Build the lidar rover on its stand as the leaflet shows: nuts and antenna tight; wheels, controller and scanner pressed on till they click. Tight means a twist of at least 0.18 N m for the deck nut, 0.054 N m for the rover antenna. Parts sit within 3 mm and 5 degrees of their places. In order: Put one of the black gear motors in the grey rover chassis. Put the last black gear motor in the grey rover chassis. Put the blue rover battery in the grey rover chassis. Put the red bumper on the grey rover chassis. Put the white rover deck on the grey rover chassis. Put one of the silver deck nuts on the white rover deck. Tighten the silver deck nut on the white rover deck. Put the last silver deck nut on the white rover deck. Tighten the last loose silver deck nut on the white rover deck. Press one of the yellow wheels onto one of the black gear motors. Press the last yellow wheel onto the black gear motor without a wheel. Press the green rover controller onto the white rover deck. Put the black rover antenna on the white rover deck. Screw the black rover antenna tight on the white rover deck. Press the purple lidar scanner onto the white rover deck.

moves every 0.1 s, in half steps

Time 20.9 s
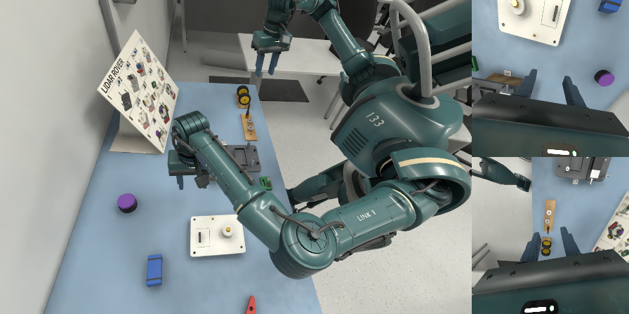C550 R538600422501600501409502458040e585560479 L489641335499600499401499487052e540591279

L460526402
L461528404498498501500
L463530405498498501500
L463530405e514506475
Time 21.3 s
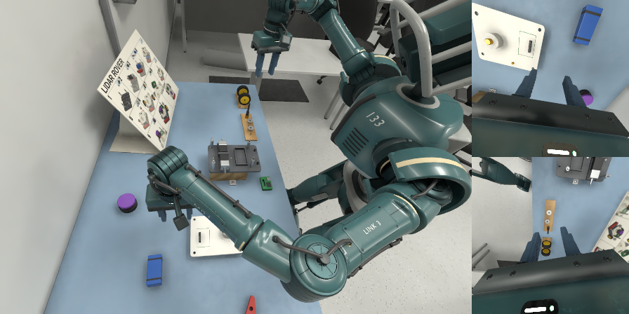C550 R538600422501600501409502458040e585560479 L480648312500600499401500485052e544595271

L463532403500498500500
L462538405
L464544411498498501500
L471540430499498503500
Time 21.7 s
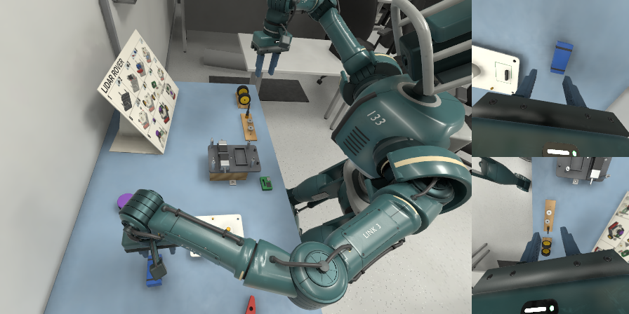C550 R538600422502600501409502458040e585560480 L472656292500600499401500484052e545597269

L481534450
L489526470500498500500
L493520488
hold
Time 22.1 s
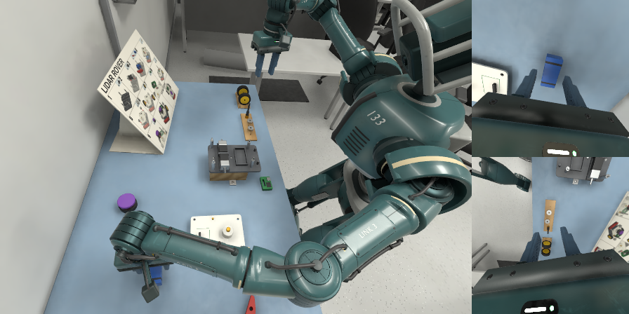C550 R538600422501600501409502458040e585560480 L470661287500600499402500483052e544600271

L498502501
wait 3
L500500500
hold
hold
L499520503
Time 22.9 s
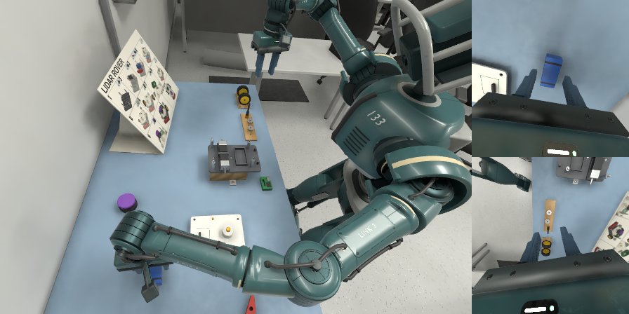C550 R538600422501600501409502458040e585560480 L470661287500600499401500483052e544600271

L500538504
L499538503
L497524499
hold
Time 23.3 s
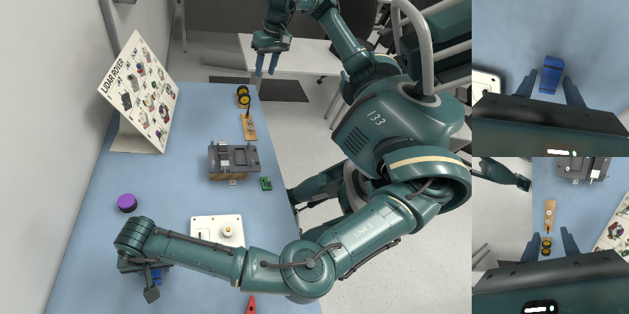C550 R538600422501600501409502458040e585560480 L470668287500600499401500483052e544603272

L500504500
hold
L500500500500500500460
L500500500500500500460
L500500500500500500460
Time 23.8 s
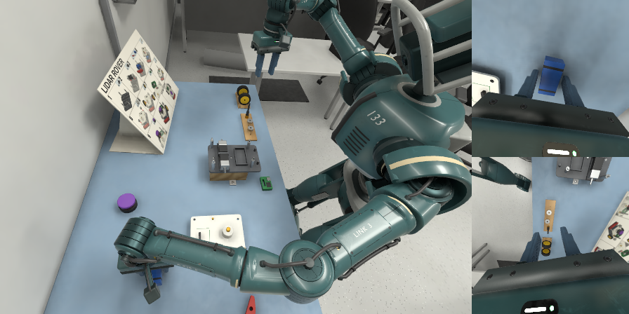C550 R538600422501600501409502458040e585560480 L470668287500600499401500483042e544603272

L500500500500500500460
L500500500500500500466
hold
hold
hold
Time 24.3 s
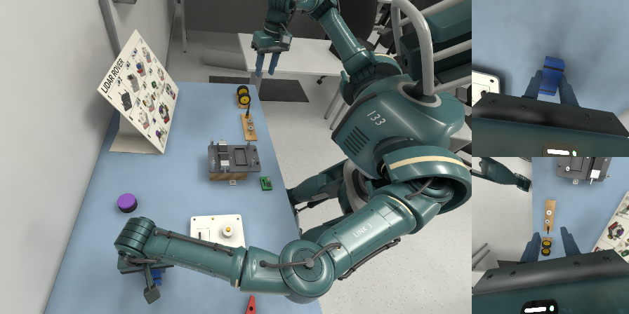C550 R538600422501600501409502458040e585560480 L470668287500600499401500483033e544603272

L507482506
L517462515e509476479
L535448536500502500500
L554446556500502500500
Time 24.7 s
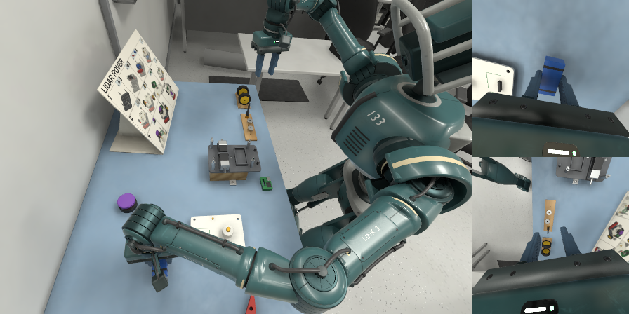C550 R538600422502600501409502458040e585560480 L473662291500600499401499483033e546600268

L563450568500502500500
L566454571
L566458577
L566464582502502499500e502484495
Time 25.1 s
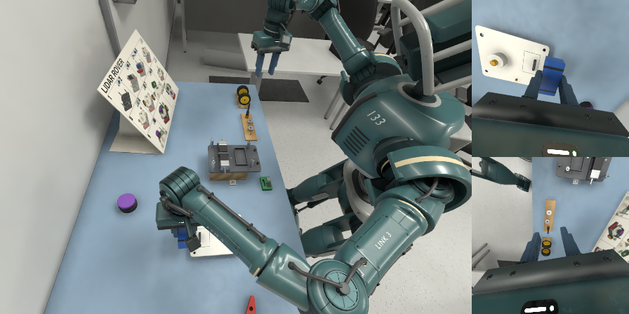C550 R538600422502600501409502458040e585560480 L488651308499600499401499484033e549597263

L565466586e496482506
L564468589499502498500e489484515
L560468590499502498500
L559470591
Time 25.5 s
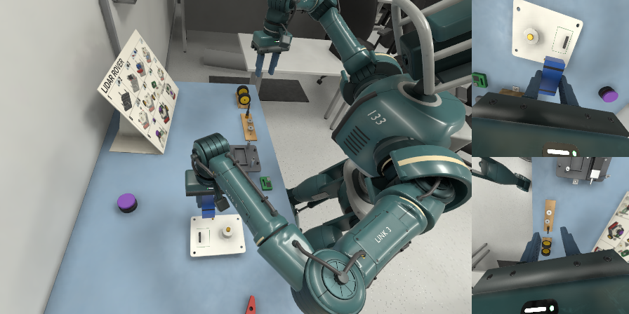C550 R538600422501600501409502458040e585559480 L502645327499600499401499486033e548593265

L556472594502502499500
L553474593
L552478596500502500500e470482556
L548482597500502500500
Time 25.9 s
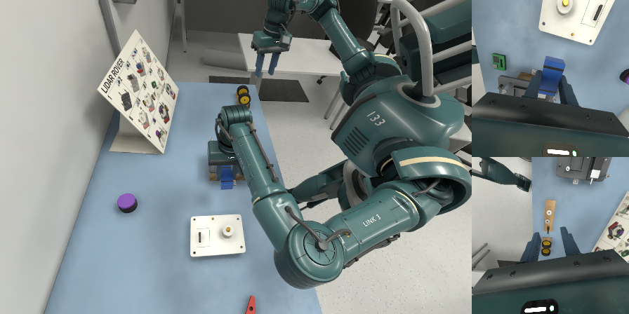C550 R538600422502600501409502458040e585560479 L513640347499600499401499487033e542591275

L545486601
L542490599502502499500
L539502596
L536514593500502500500
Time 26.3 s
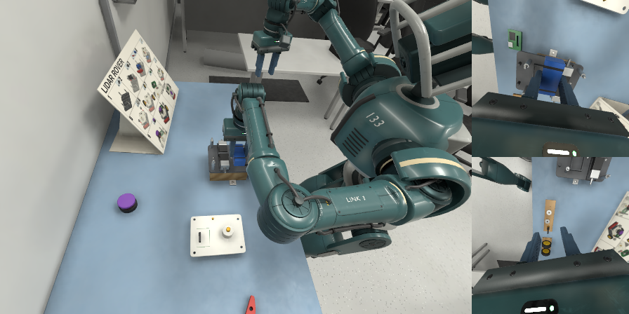C550 R538600422501600501409502458040e585560479 L522639368499600499401499488033e535590292

L525526572500502500500
L515534544
L507530519e497510514
L502522506e499504503
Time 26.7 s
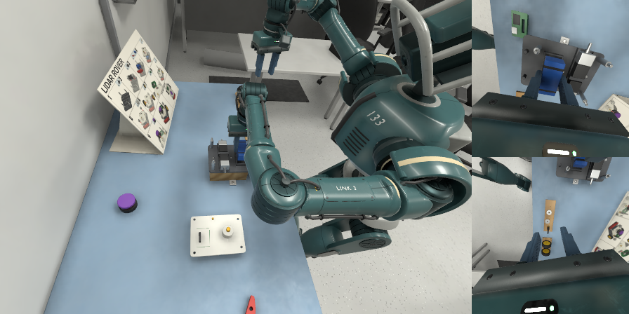C550 R538600422502600501409502458040e585560479 L524645377499600499401499489033e533592302

L500512500
hold
hold
L500498500
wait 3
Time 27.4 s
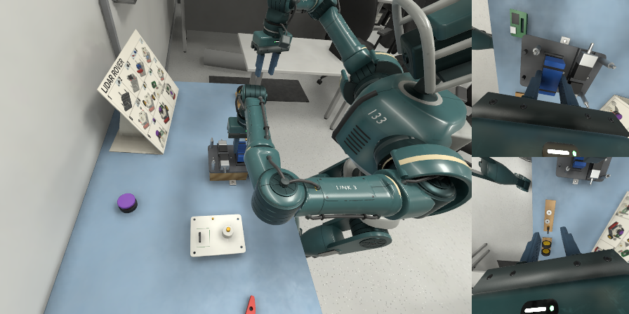C550 R538600422501600501409502458040e585559480 L524646377499600499401499489033e533592301

L500508500
L501516502
L501518502
L500516500
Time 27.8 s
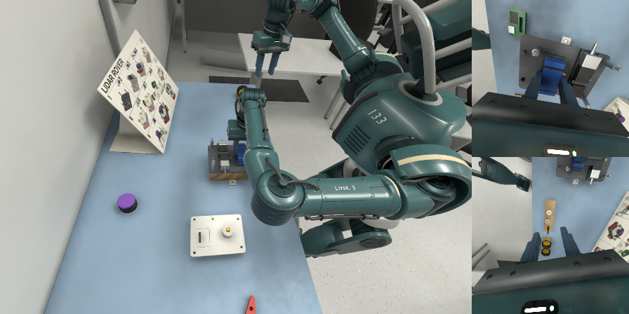C550 R538600422501600501409502458040e585559480 L524650377499600499401499489033e533594302

L500514500
L500510500
L500506500
hold
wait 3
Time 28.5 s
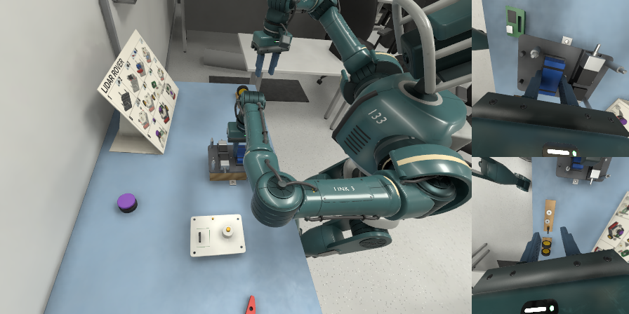C550 R538600422501600501409502458040e585559480 L524651377499600499401499489033e533595302

L500502500500500500514
L500502500500500500510
hold
hold
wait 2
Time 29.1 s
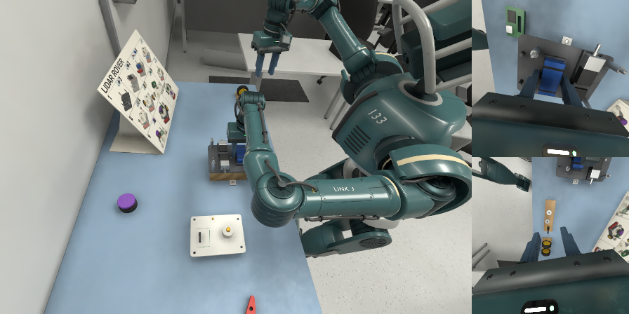C550 R538600422501600501409502458040e585559480 L524652377499600499401499489043e533595302

L500478500
L501456497
L502444482500502500500
L502442461500504500500
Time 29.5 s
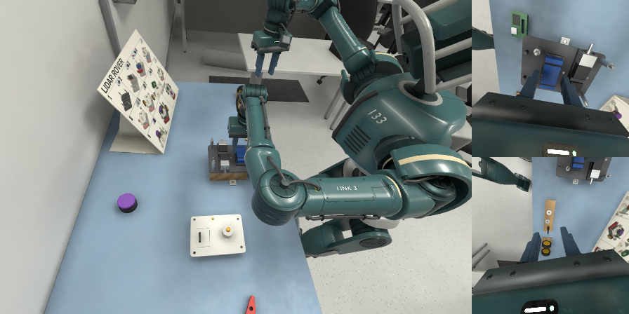C550 R538600423501600501409502458040e585559480 L525644375499600499401499489043e533592300

L503454430500508500500
L503466407500512500500e523482410
L503482390500514500500e533490397
L505492385499514498500
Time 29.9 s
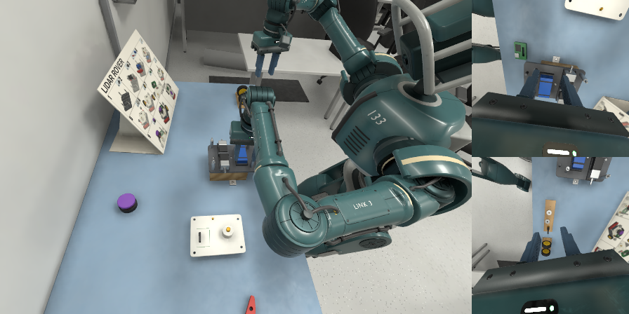C550 R538600422502600501409502458040e585559480 L525637357499600500400499497043e538588283

L504502383499514498500
L503510385500512500500
L501516386498512501500
L500520384497514499500
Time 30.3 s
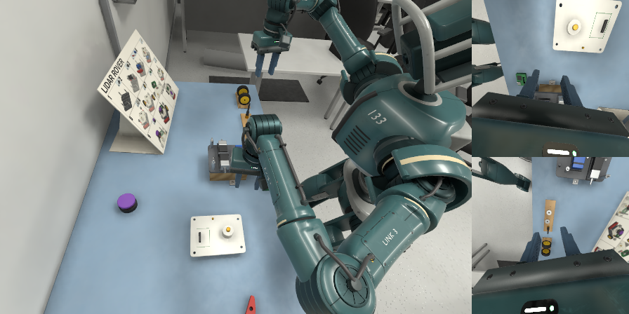C550 R538600422501600501409502458040e585559480 L526638333499600500400499506043e551591261

L501524386499514498500e579508420
L503528390500512500500e583506427
L505530395498512501500e581508439
L505534395498514501500e581508448
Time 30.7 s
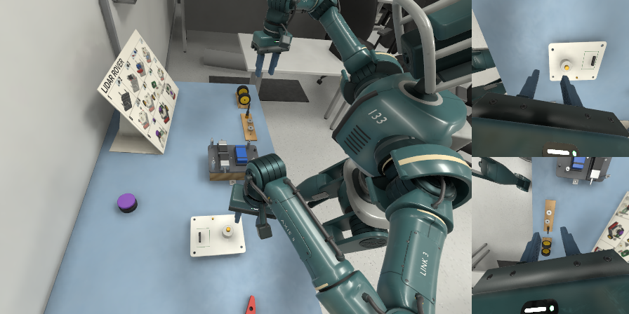C550 R539600422501600501409502458040e585559480 L527644309499600500401499516043e568593246

L505532395500512500500
L506532393500512500500
L506534393498512501500
L505536395498514501500
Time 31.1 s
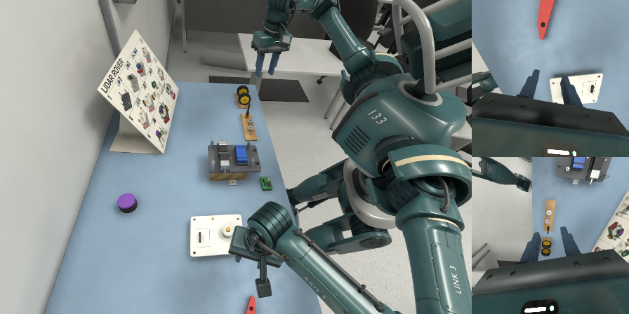C550 R538600422501600501409502458040e585559480 L528651287499600500403499525043e586594237

L503540396500512500500
L502542399500512500500
L501538414498510501500
L504534432498508501500
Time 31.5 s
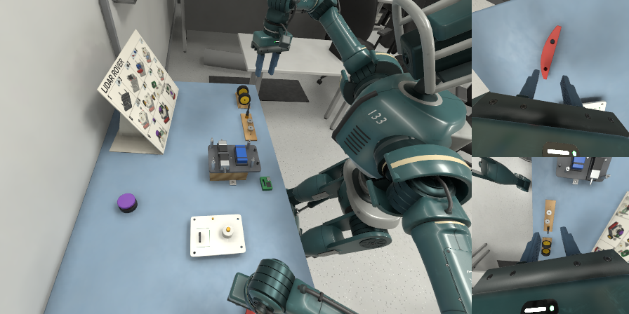C550 R538600422501600501409502458040e585559480 L529659266499600500406499534043e598594234

L503526458
L500516478500502500500
L499508492
hold
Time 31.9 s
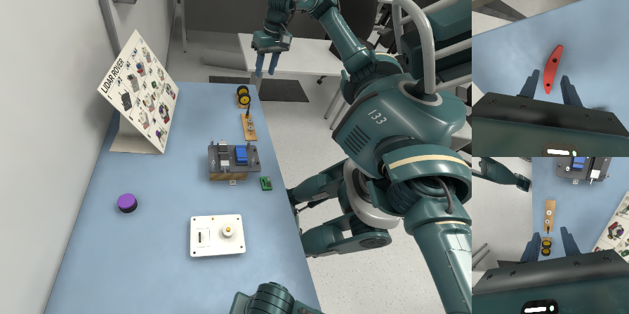C550 R538600422501600501409502458040e585559480 L529663260499600500407499536043e600593234

hold
hold
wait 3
L501520502
L503536501
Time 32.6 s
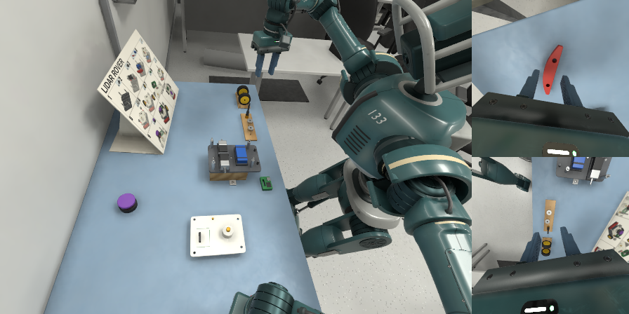C550 R538600422501600501409502458040e585559480 L529665260499600500407499536043e599594234

L503536501
L503524501
hold
hold
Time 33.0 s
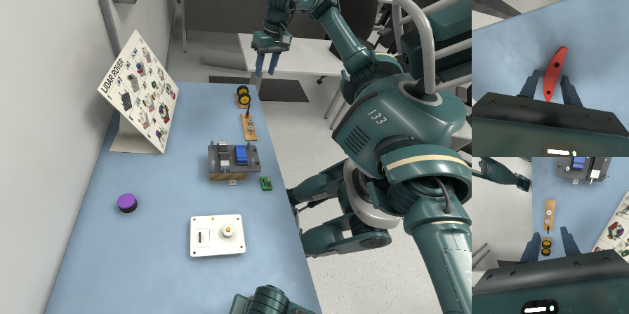C550 R538600422501600501409502458040e585559480 L530670260499600500407499536043e598594234

L500500500
L500500500500502500460
L500500500500502500460
L500500500500500500460
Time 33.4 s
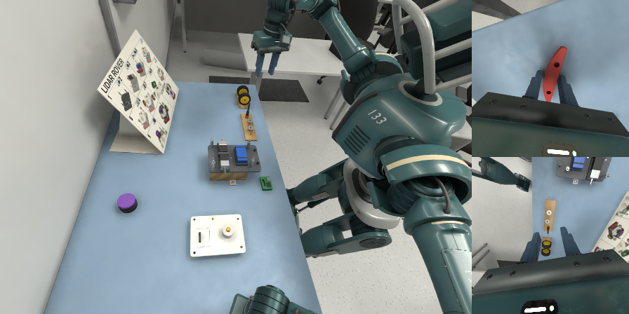C550 R538600422501600501409502458040e585559480 L530670260499600500407499537027e598594234

hold
hold
hold
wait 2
L500484511
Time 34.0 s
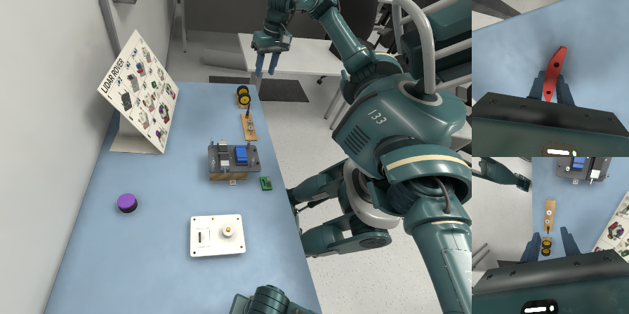C550 R538600422501600501409502458040e585559480 L530670260499600500407499536023e598594234

L502466527500496500500
L506450554500494500500
L509444580500490500500
L509448597499488498500
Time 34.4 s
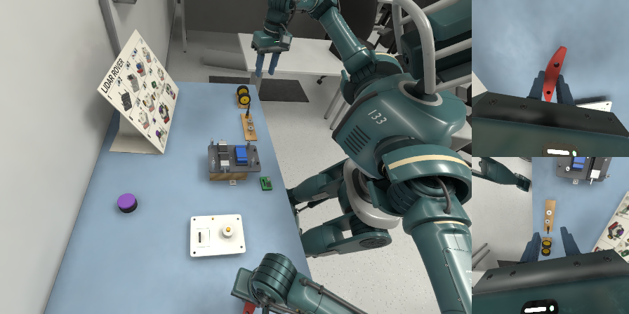C550 R538600422501600501409502458040e585559480 L531661271498600499405499532023e597594234

L509454602499488498500
L508456604500488500500
L509454606502488499500e431498520
L509454608502488499500e423492528
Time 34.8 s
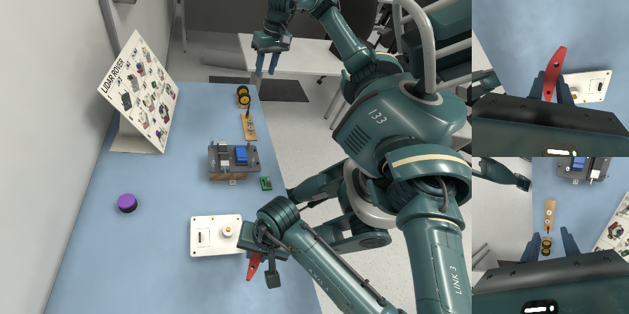C550 R538600422501600501409502458040e585559480 L533651293499600499403499523023e585595238

L509458606500488500500e417492534
L511462607500488500500e410494545
L511464607502488499500e410492556
L510466610502486499500e410488567
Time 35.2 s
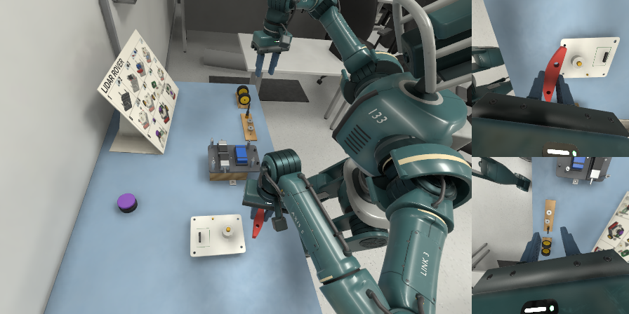C550 R538600422501600501409502458040e585559480 L535642318499600499401499514023e566593247

L508470610500486500500e410482577
L506472611500486500500
L506476611502488499500
L507480613502488499500
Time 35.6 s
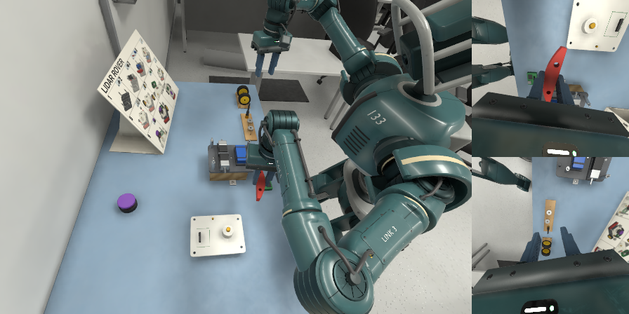C550 R538600422502600501409502458040e585559480 L536636342499600499400499504023e548589265

L507486613502486499500
L508492615500486500500
L511500613501488502500
L510518605503488501500e470498601
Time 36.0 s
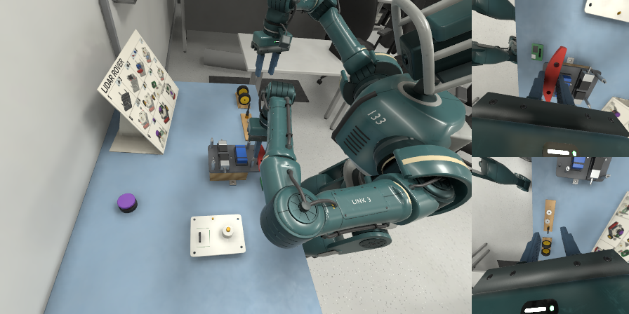C550 R538600422501600501409502458040e585559480 L538635366499600498400499494023e536587289

L509534591502488499500
L506550566502492499500
L502554540
L499544515
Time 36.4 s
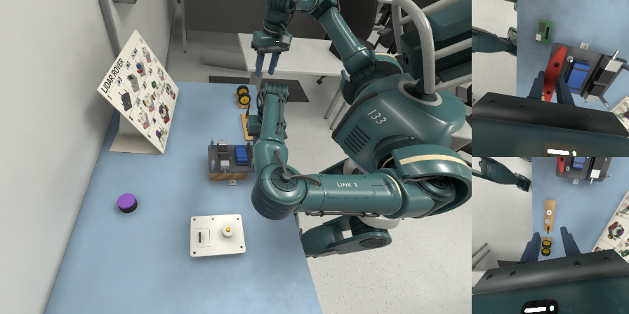C550 R538600422502600501409502458040e585559480 L539645378500600499401500490023e533591303

L501528502
L501514497
L499504498500498500500
hold
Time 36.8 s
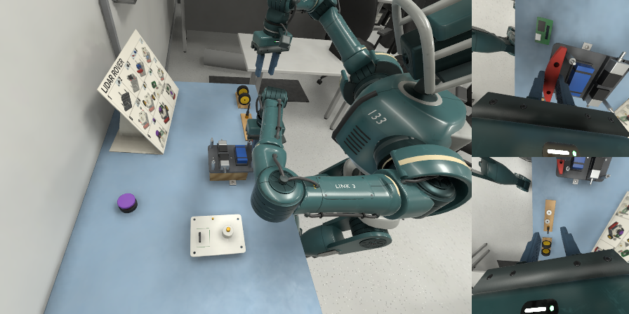C550 R538600422501600501409502458040e585559480 L539648378500600499401500489023e533593303

hold
L500500500
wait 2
L501508502
L501516502501502502500
L501520502
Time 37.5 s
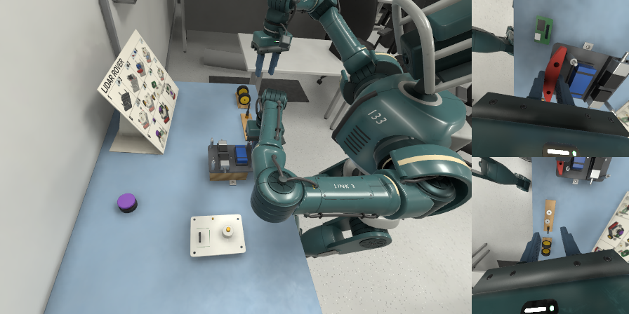C550 R538600422501600501409502458040e585559480 L539649378499600499401499489023e533594303

L500520500
L498518501
L498514501
L500508500
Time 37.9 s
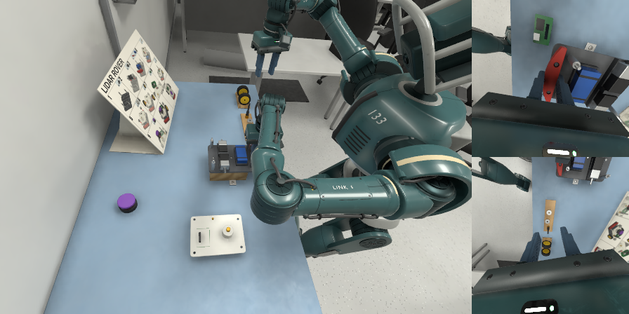C550 R539600422501600501409502458040e585559480 L539653379499600499401499489023e533596303

L500504500500500500500
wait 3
L500502500500500500515
L500502500500500500511
hold
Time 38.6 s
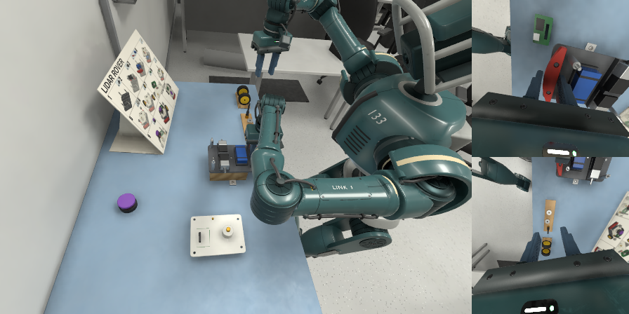C550 R538600422501600501409502458040e585559480 L539654379499600499401499489034e533596303

hold
hold
hold
R501516515 L500476500
R505534530500502500500 L499452496
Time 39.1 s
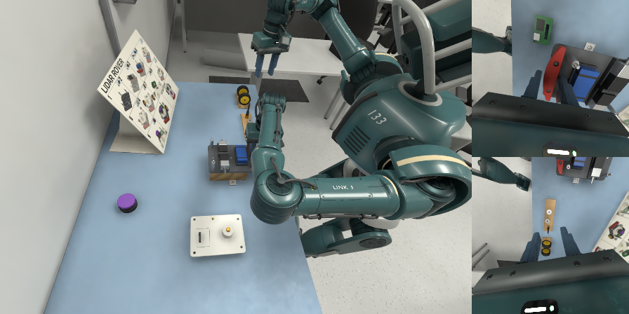C550 R539602424501600501409502458040e586560480 L539650378499600499401499489034e533595303

R507554547 L493434481e503460480
R509564552500502500500 L488432462500500500516
R508568555 L477444436
R507564553500502500500 L471464415
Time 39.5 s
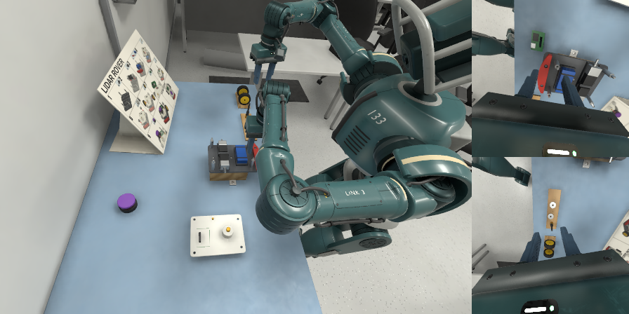C550 R540616435501600501409502459040e592568488 L536638368499600500401499489050e535588295

R506552543e529524525 L466484401
R506538532 L462496397
R503524520 L461508393
R502516512 L461518393
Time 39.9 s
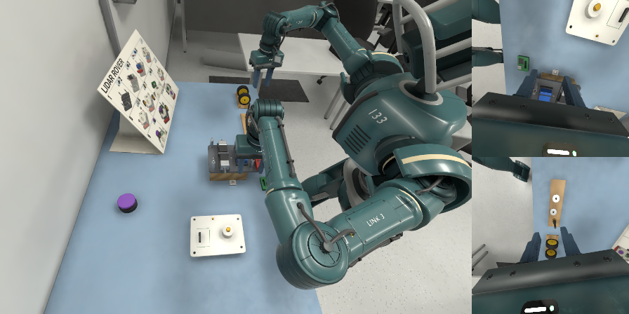C550 R541623442502600501409502460040e596573492 L528638346499600500401499489050e542589274

R500506506 L460526395
R501502504500502500500 L461534397
L464542400e553512437
L466546401
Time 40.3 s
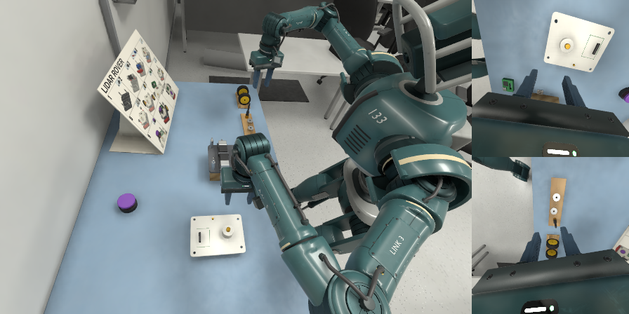C550 R542624442502600500408502460040e597573493 L520645324499600500401499489050e553593258

L473544418
L478540438
L486530463
L491520482
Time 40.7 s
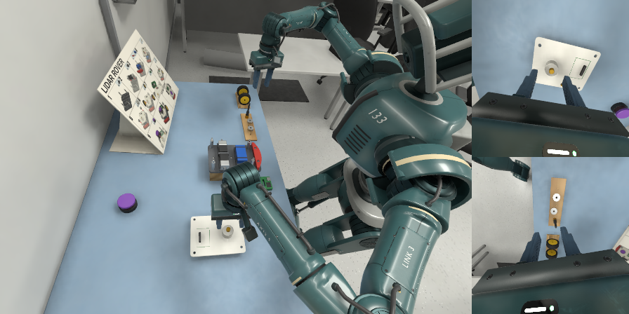C550 R542624442502600501408502460040e597573493 L516653313499600499401499490050e561595251

L496510495
L499504498
hold
hold
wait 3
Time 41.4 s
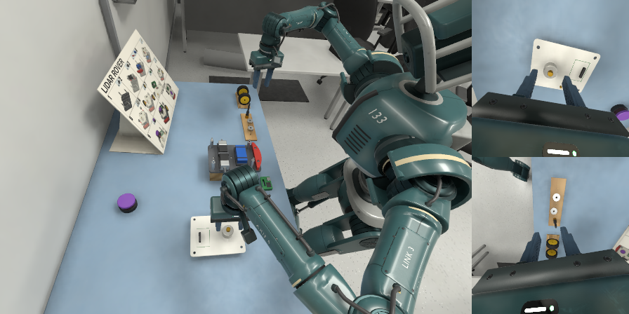C550 R542624442502600501408502460040e597573493 L516654312499600499401499489050e561596251

Re499508498 L499518503e497514503
L500536504499498498500
L501542502
L500536500500500500500
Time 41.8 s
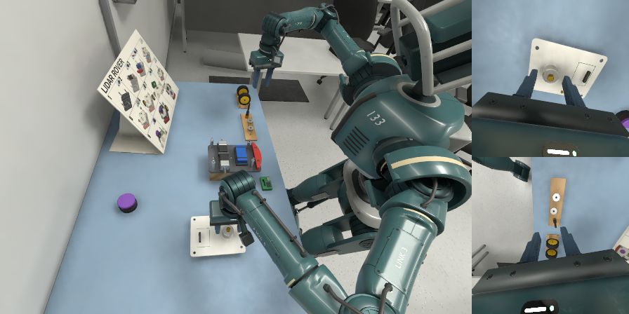C550 R541624442501600501408502460040e597574493 L516661313500600499401500489050e560599252

R500500500 L500530500
L500522500
hold
hold
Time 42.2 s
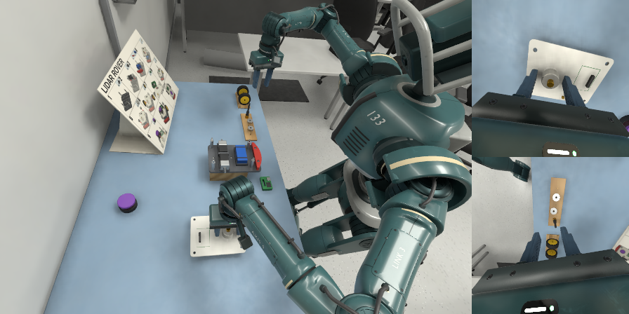C550 R541624442502600501408502460040e597574493 L516664313500600499401500489050e560600252

hold
L500500500500500500460
L500500500500500500460
L500500500500500500460
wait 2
L500500500500500500460
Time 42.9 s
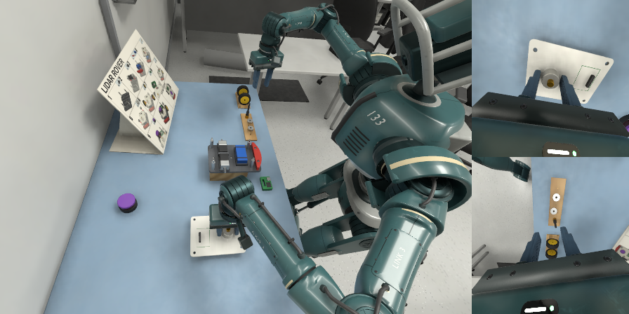C550 R541624442502600501408502460040e597574493 L516664313500600499401500489034e560600252

L500500500500500500466
hold
hold
hold
L501474502
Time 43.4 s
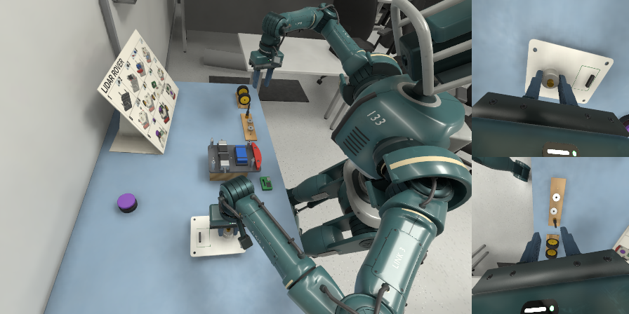C550 R541624442502600501408502460040e597574493 L516664313500600499401500489031e560600252

L503446507
L502422527
L502412549
L505418573
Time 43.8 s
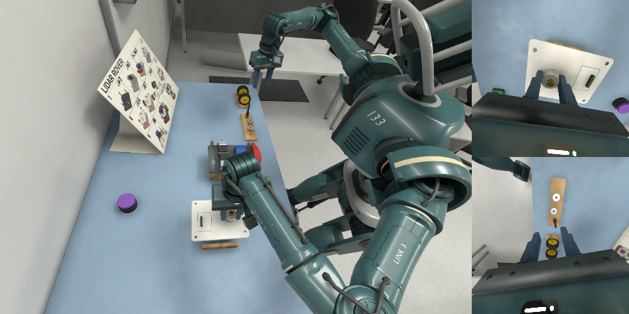C550 R541624442502600501408502460040e597574493 L516647320500600499401499489031e557597254

R500500500 L508430589e448470559
L511444596e446470566
L513452600e447472574
L512462605e450478581
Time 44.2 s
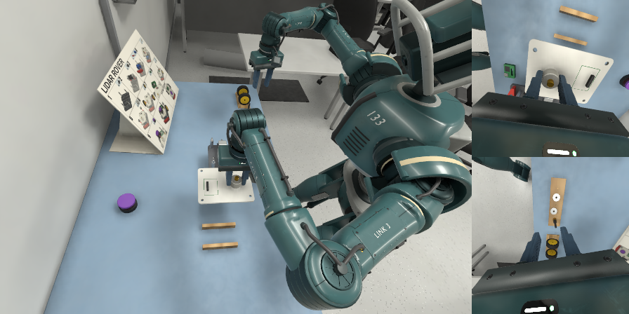C550 R541624442502600501408502460040e597574493 L519636341500600499401500489031e546591268

L511470607
L512480609
L510482610
L510492610
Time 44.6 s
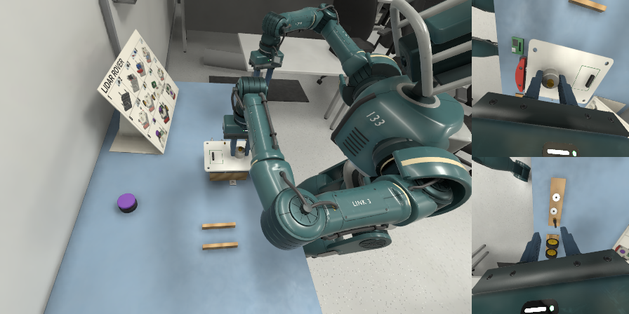C550 R541624442502600501408502460040e597575493 L521632364500600499401500489031e537587288

L511500607
L510508593e487494584
L506512571
L502516540
